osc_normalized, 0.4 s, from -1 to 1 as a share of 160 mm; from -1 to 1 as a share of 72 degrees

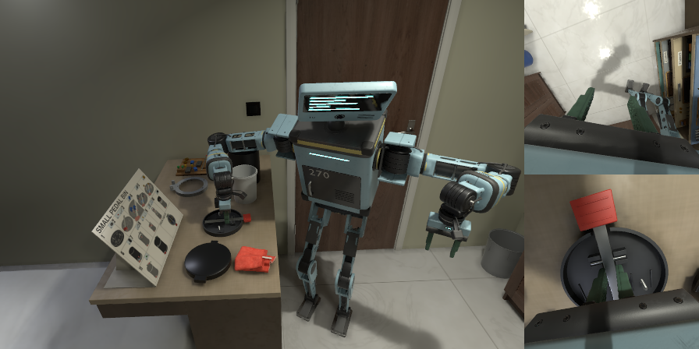R 392 -376 913, 1 -1 -100, 81 59 0, 17. L 341 450 1041, 0 -1 -100, -1 -100 1, 60. Base. Camera 1257 345 1773, -74 -45 -50, -49 87 -5

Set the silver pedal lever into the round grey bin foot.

[0.000, 0.000, 0.000, 0.000, -0.001, -0.007, 0.36, 0.000, 0.000, 0.000, 0.000, 0.000, 0.000, -0.09, 0.000, 0.000, 0.000]
